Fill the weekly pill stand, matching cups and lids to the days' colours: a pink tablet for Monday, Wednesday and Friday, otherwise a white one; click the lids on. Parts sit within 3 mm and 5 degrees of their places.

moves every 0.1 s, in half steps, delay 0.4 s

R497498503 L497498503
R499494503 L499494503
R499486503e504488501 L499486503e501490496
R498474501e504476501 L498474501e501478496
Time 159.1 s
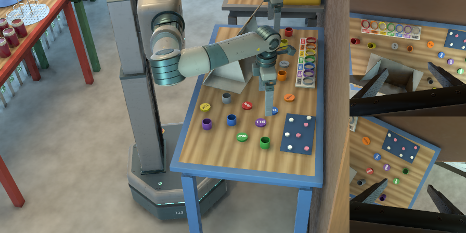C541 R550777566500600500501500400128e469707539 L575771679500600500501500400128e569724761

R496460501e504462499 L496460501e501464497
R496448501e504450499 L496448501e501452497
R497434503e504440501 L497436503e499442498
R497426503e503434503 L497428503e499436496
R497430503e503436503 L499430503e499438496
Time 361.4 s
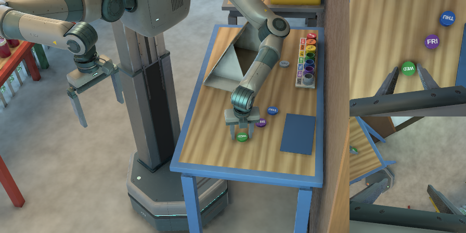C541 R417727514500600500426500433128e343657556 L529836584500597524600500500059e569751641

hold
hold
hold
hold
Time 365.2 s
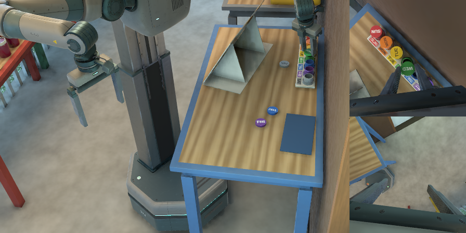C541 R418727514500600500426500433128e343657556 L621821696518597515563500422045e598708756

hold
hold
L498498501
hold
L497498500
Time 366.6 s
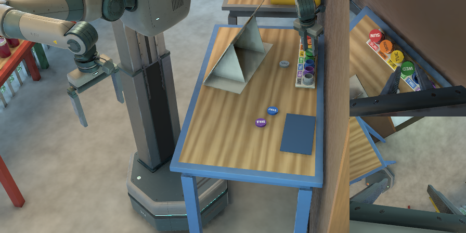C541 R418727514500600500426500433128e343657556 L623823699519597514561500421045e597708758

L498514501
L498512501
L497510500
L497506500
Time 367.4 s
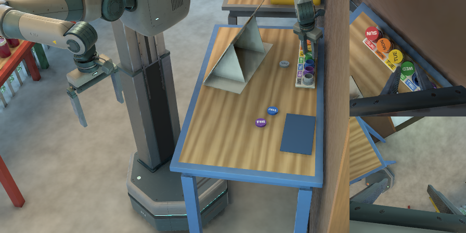C541 R417727514500600500426500433128e343657556 L624827699519597514561500421045e598710755

hold
hold
hold
hold
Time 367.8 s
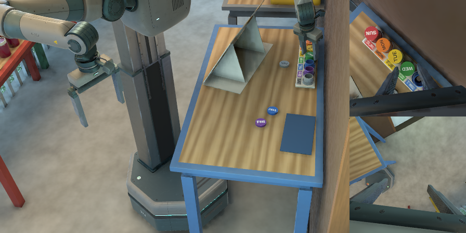C541 R418727514500600500426500433128e343657556 L624828699519597515561500421059e598711755

L499488498
L494478492
L482468476
L466466456
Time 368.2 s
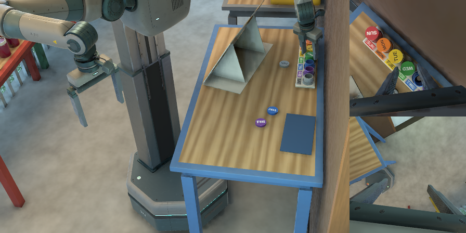C541 R418727514500600500426500433128e343657556 L623827699519597514561500421059e598710755

L447470427
L429478403e527522433
L419486388e533526412
L412492383
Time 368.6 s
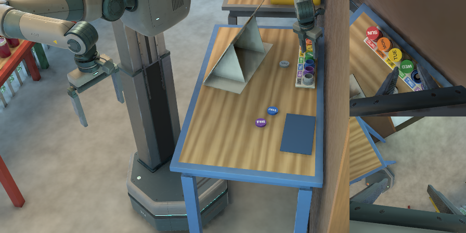C541 R418727514500600500426500433128e343657556 L622824696519597514561500421059e598710756

L411500384
L412508386
L413514387
L415518386
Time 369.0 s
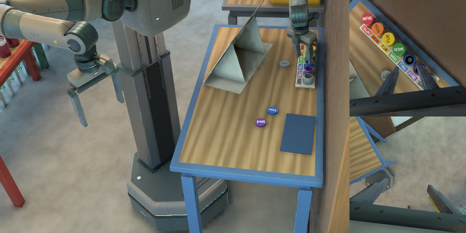C541 R418727514500600500426500433128e343657556 L612821681519597514561500421059e602713747

L414520385e505550366
L414520385
L414518385
L414516385
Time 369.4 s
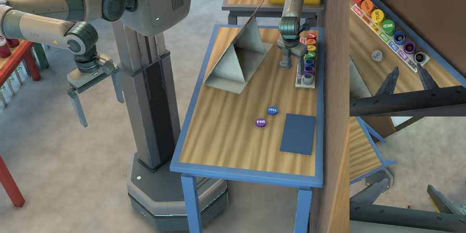C541 R418727514500600500426500433128e343657556 L598822663519597515561500421059e606720729

L414516385
L418518386
L425522396
L434524412
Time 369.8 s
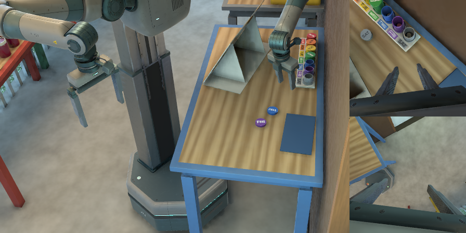C541 R418727514500600500426500433128e343657556 L585826644519597515561500421059e606728708

L450524437
L468522462
L485516482
L494508492
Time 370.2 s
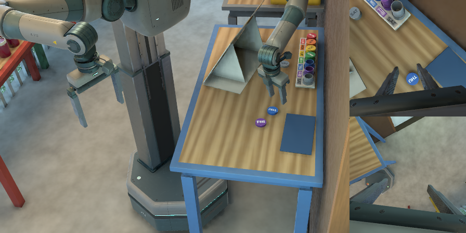C541 R417727514500600500426500433128e343657556 L572829626519597515561500421059e602735687

hold
L498500501
hold
hold
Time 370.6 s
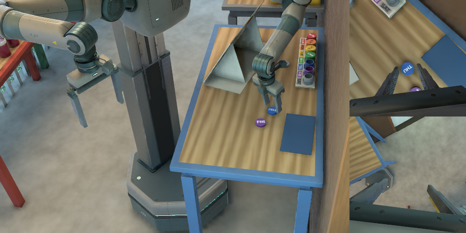C541 R417727514500600500426500433128e343657556 L567833619519597515561500421059e597740678

hold
hold
L501498504
hold
L501498504
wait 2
L501506504
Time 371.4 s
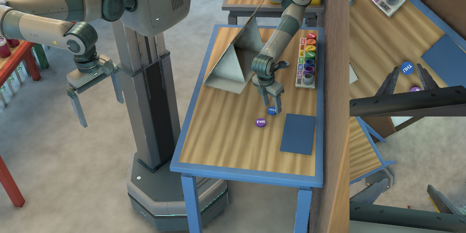C541 R417727514500600500426500433128e343657556 L567833619519597514561500421059e597740677

L500514506
L498520507
L497520505
L498516504
hold
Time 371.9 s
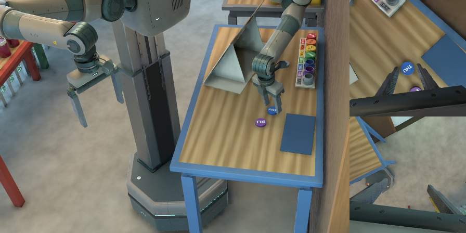C541 R417727514500600500426500433128e343657556 L567833619519597514561500421059e597740678

L501504504
hold
L501500504500500500477
L500500503
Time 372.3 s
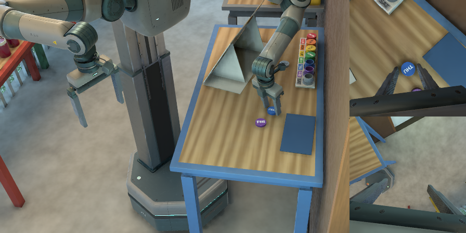C541 R417727514500600500426500433128e343657556 L567836620519597515561500421059e596742678

hold
hold
hold
hold
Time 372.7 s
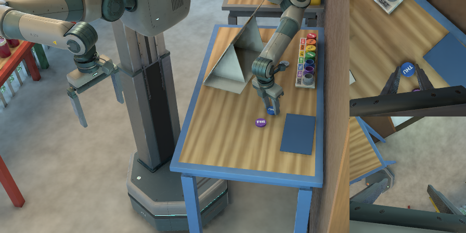C541 R417727514500600500426500433128e343657556 L567837620519597515561500421044e596742678

L503488503e506490498
L505478509e511482504
L519464526
L534456550
L556456576
L573458593
L586462605
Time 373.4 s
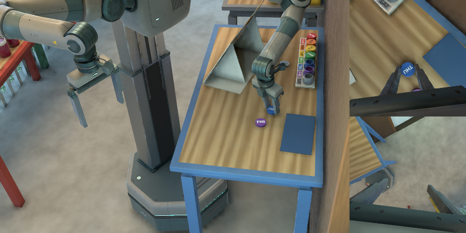C541 R417727514500600500426500433128e343657556 L567836620519597514561500421044e597741678

L591464609
L593468610
L591474612
L591478614
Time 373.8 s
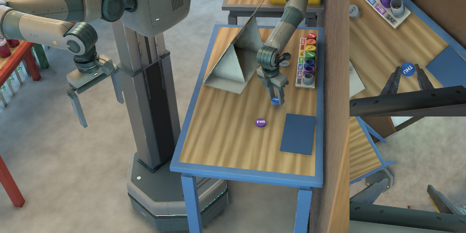C541 R417727514500600500426500433128e343657556 L574829629519597514561500421044e602735689

L591480617e502446626
L589480616e497444620
L585480614
L587484610
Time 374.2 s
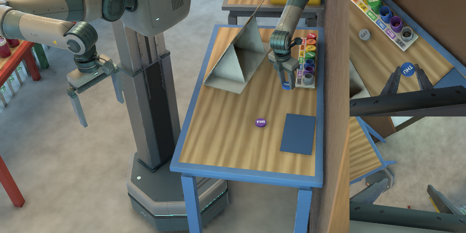C541 R417727514500600500426500433128e343657556 L589824647519597514561500421044e607727710

L587486607
L581494599
L570500587
L551510564
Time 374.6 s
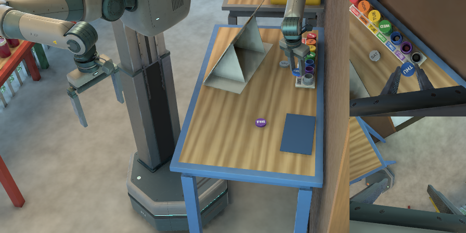C541 R418727514500600500426500433128e343657556 L603821665519597514561500421044e606718730

L533514543
hold
L506506510
hold
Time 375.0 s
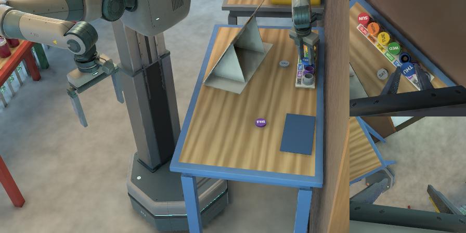C541 R418727514500600500426500433128e343657556 L616820681518597514561500421044e603713745

L500500503
hold
hold
hold
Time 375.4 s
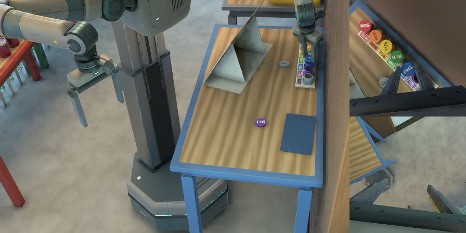C541 R418727514500600500426500433128e343657556 L620822686519597515561500421044e601712748

hold
L497498500
L496498498
hold
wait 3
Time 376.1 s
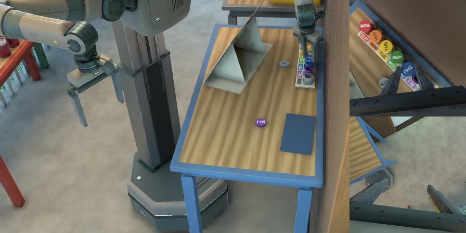C541 R418727514500600500426500433128e343657556 L620822686519597515561500421044e601712748

L503504503
L504510505
L504516505
L501520504
L500522506
L500522506
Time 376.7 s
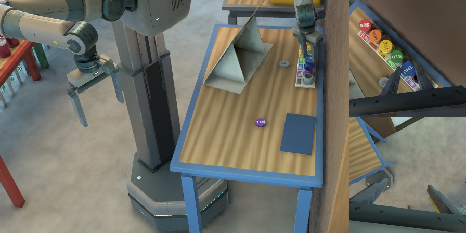C541 R418727514500600500426500433128e343657556 L620822685519597515561500421044e602712748

L498518504
L498516501
L498512501
hold
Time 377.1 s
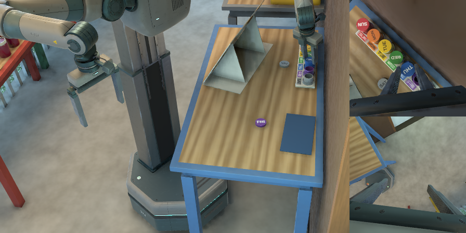C541 R418727514500600500426500433128e343657556 L620825686519597515561500421044e602713747

L500506503
L501500502498500501514
hold
hold
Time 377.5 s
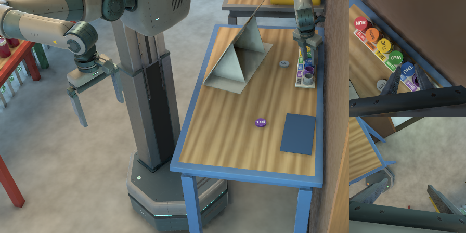C541 R417727514500600500426500433128e343657556 L621827686519597515561500421044e602714746

hold
hold
hold
hold
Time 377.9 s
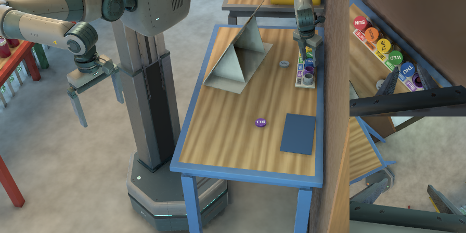C541 R418727514500600500426500433128e343657556 L621828686519597514561500421058e602715747

L498498501
hold
hold
hold
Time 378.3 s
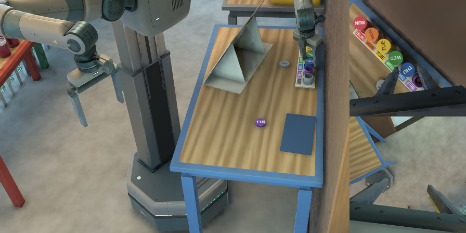C541 R418727514500600500426500433128e343657556 L621828686519597514561500421058e602714747

L496488501
L492478496
L478468480
L461462457e512492471
L441464430e519504448
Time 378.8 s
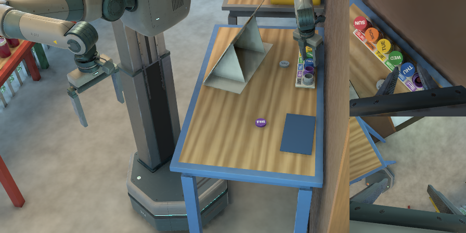C541 R418727514500600500426500433128e343657556 L621828686519597514561500421058e602714747

L424468407
L414478397
L410486396
L405496397
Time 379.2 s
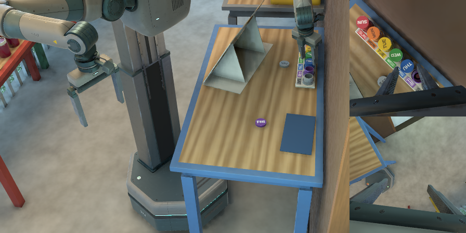C541 R418727514500600500426500433128e343657556 L619824685519597514561500421058e602713746

L403506396e513542379
L402512392
L401514388
L404514385
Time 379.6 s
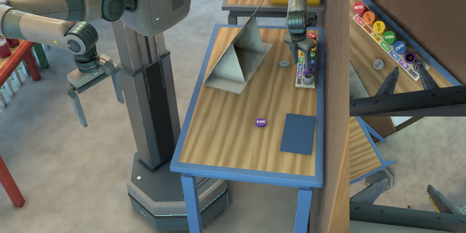C541 R418727514500600500426500433128e343657556 L606820668519597514561500421058e606717734

L408516387
L412516389
L413514393
L411512394e462536367
